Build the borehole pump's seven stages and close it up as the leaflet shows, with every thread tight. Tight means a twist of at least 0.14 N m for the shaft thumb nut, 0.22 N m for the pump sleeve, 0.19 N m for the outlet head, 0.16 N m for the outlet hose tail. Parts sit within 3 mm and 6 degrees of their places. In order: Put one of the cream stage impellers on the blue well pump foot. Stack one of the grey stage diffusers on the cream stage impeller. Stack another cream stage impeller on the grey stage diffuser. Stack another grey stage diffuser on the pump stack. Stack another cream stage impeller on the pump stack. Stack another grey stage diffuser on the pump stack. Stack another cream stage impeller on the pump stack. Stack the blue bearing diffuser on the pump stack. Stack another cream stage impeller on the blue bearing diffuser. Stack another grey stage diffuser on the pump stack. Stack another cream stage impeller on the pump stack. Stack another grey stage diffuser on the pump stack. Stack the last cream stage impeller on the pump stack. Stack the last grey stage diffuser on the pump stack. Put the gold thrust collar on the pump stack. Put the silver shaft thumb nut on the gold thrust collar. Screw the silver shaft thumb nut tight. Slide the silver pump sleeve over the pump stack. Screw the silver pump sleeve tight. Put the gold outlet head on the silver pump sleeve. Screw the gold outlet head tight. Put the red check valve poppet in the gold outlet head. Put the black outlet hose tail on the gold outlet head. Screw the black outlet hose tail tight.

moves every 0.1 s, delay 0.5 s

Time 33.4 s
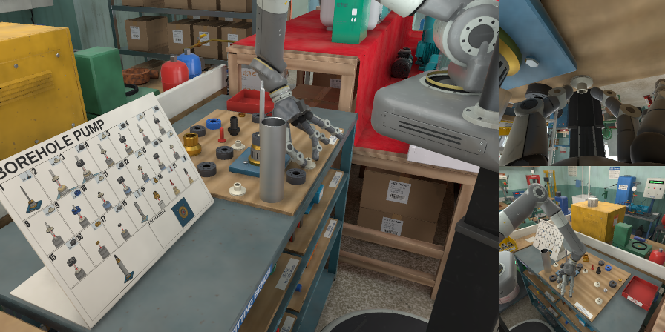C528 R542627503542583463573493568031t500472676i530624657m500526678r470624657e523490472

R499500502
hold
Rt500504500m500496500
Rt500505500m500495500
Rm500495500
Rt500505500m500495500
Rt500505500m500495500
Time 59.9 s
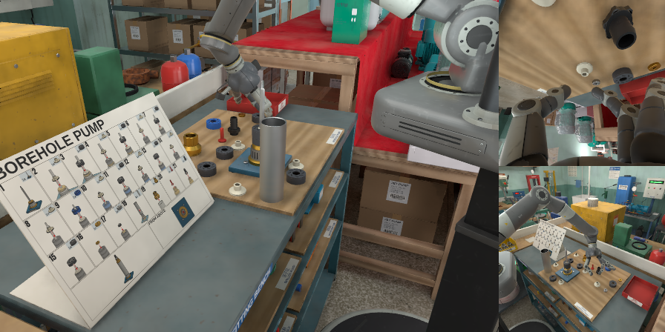C528 R511611558547583529455494589037t500468676i530620661m500528678r470624657e523492476

Rr500503497
hold
Ri500504496
Rr500504496
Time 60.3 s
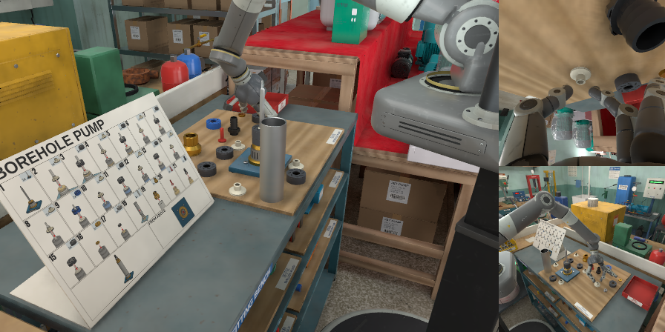C528 R516622564546583530454494588028t500472675i530619662m500523677r470622659e522498480

Ri500503497
Ri500503497
R500501500
R500506500
R500511499
R500512499i500503497
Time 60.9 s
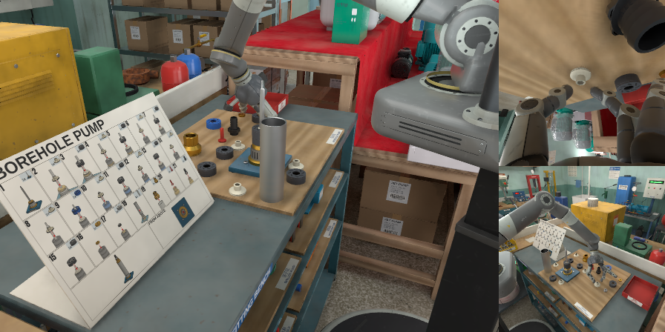C528 R516622564546583531454493588031t500471676i530621660m500526678r470622659e522498480

R500510499
R500505500
Ri500503497
hold
R500500500i500503497
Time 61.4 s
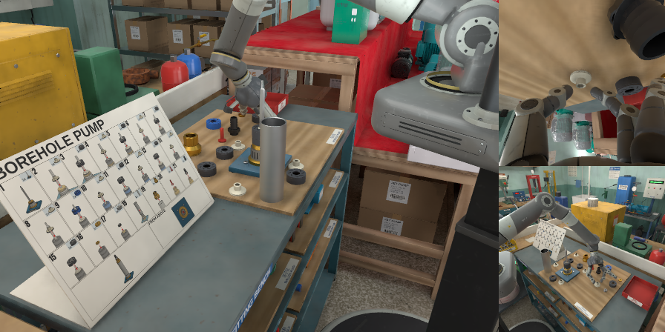C528 R516625563546583530454493588031t500471676i530621661m500526678r470622659e521500481

Ri500506495
hold
Ri500505496
Ri500503497
hold
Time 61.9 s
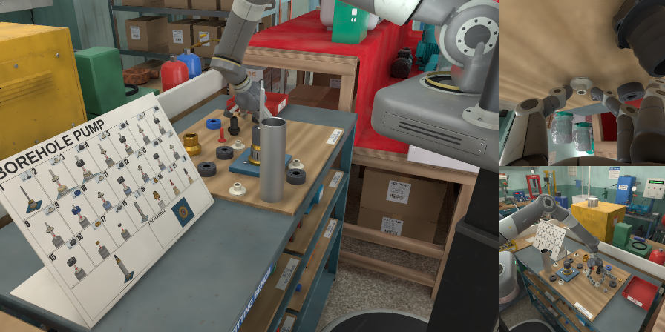C528 R516627563546583531454493588031t500471676i530618663m500526678r470622659e521502481

R501501500
hold
hold
Rt500505500m500497501r500503498
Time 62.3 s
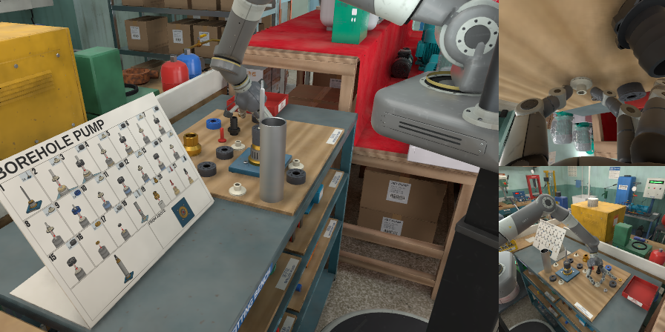C528 R516627563546583531454493588031t500471676i530623658m500526678r470622659e521502481

Rt500506500m500496501
Rt500506500m500495500
Rt500506500m500494500
Rt500501499m500498499
Rt500503499i500498502m500493498r500498502
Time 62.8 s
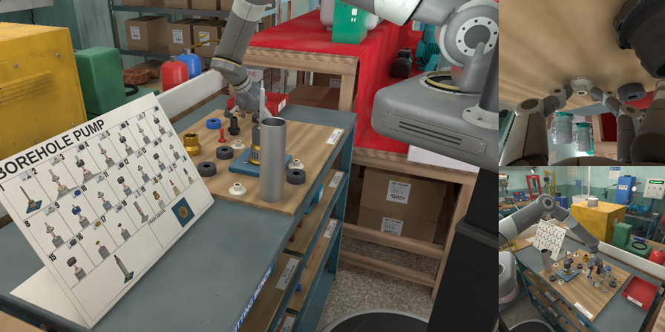C528 R516628563546583531454493588031t500471676i530625657m500526678r470622659e521502481

Rt500505498i500493506m500489496r500493506
Rt500506498i500493506m500489496r500493506
Rt500504499i500492506m500493498r500492506
Ri500492506r500492506
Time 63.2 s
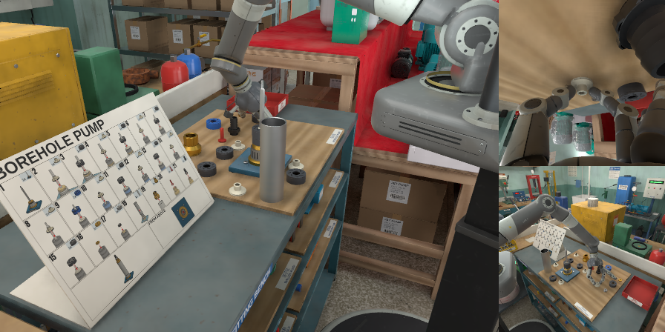C528 R516628563546583531454493588022t500477676i530625657m500523679r470624657e521502481

Ri500492506m500495498r500492506
R501500500i500493505r500493505
R501492499
R500482496r500498501
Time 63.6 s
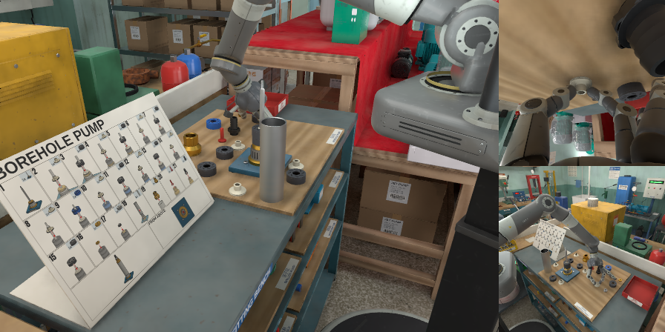C528 R516627563546583531454493588018t500478676i530620661m500519678r470619662e521502481

R498468488500502500500t500505498i500497501m500494498r500498501
R496458480500505500500t500504499i500496502m500494499r500496502
R496455474500508499500t500503499i500496502m500496499r500496502
R496456470500510499500t500504499i500496502m500495499r500495502
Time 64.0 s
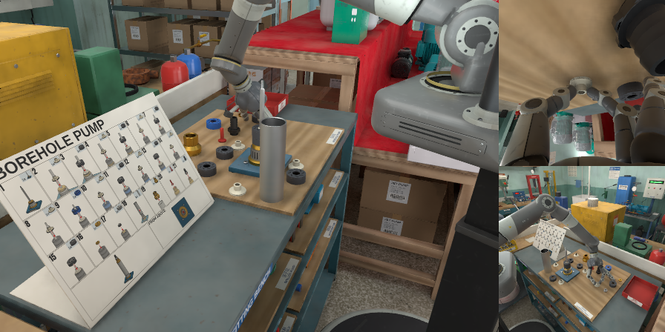C528 R516627563546583531454493588017t500479676i530610668m500519677r470610668e521502481

R496457467500511499500t500505498i500495503m500494498r500495502
R496457467499510499500i500495503m500493498r500496502
R495459467499510499500i500496502r500497502e509480479
R494459468499511499500i500497501r500497502
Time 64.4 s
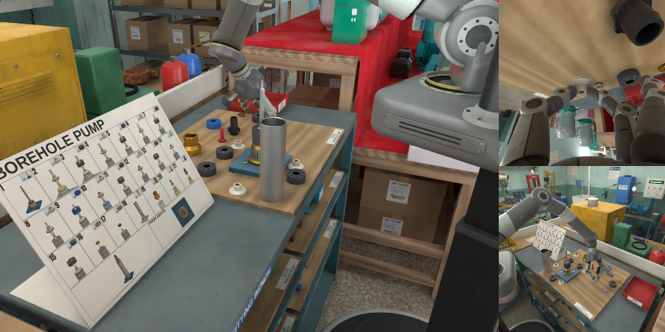C528 R516617559546584530456493589016t500479675i530606670m500518677r470607670e523492476

R494459467499511499500
R495459466500512499500
R495461465500512499500
R494463465499512498500
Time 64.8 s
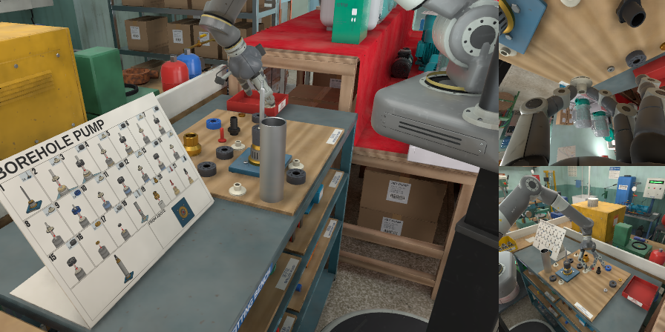C528 R514597546550584523469492595016t500479676i530601673m500518677r470601673e528480466

R494467464499509498500
R494473463499506499500
R495485463499506499500
R496496468499507499500
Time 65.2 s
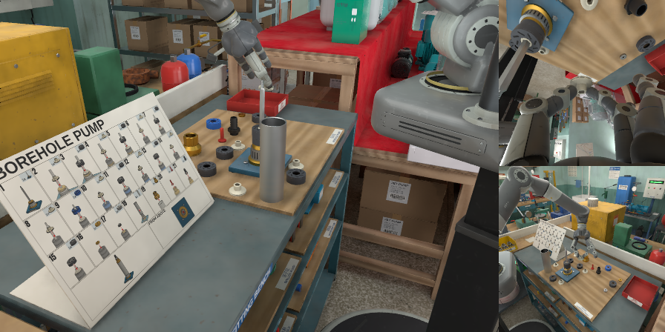C528 R511579531552584515484492598015t500479676i530598675m500518677r470598675e534470458

R497504479
R498507490
R500506496t500504499m500495499
Rt500502499i500504498m500497499r500504498
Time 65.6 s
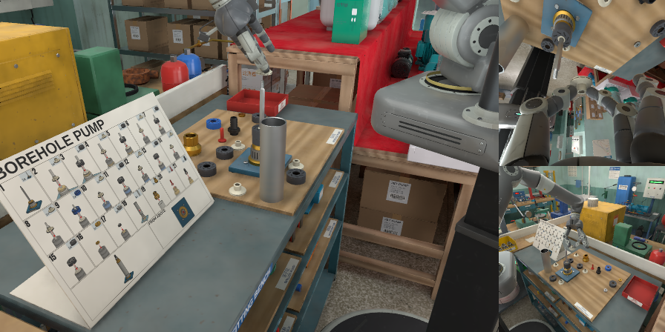C528 R509562513554584507499493600015t500479675i530598675m500518677r470597675e540464451

R500500500500501500500i500508496r500508496
Ri500509495r500509495
Ri500507496r500507496
Ri500505497r500505497
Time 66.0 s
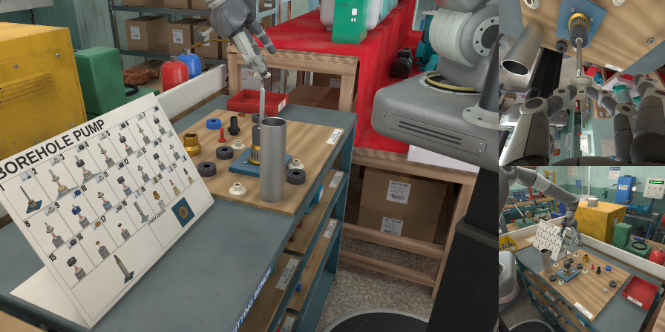C528 R507563503555583503505493600015t500479675i530598675m500518677r470597675e540463448

hold
hold
hold
R500505500502500500500
